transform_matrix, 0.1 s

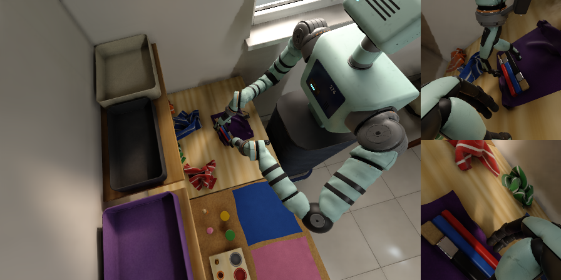R 436 -128 23, 0 0 -100, 97 23 0, 56, tips 13 5 104, 18 73 105, 3 73 105. L 415 36 98, 0 0 -100, -49 87 0, 30, tips 13 -18 105, 18 -60 106, 3 -61 105. Base. Camera 568 332 955, -4 -40 -92, -96 25 -7
right matrix: -0.230 0.973 -0.002 0.436 0.973 0.230 -0.003 -0.128 -0.002 -0.003 -1.000 0.023; gripper: 0.056; thumb: 0.013 0.005 0.104; index: 0.018 0.073 0.105; middle: 0.003 0.073 0.105
left matrix: -0.873 -0.488 0.000 0.415 -0.488 0.873 0.000 0.036 0.000 0.000 -1.000 0.098; gripper: 0.030; thumb: 0.013 -0.018 0.105; index: 0.018 -0.060 0.106; middle: 0.003 -0.061 0.105
base: 0.000 0.000 0.000

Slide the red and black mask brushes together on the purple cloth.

right matrix: -0.229 0.973 -0.002 0.437 0.973 0.229 -0.002 -0.128 -0.001 -0.002 -1.000 0.015; thumb: 0.013 0.004 0.104; index: 0.017 0.074 0.105
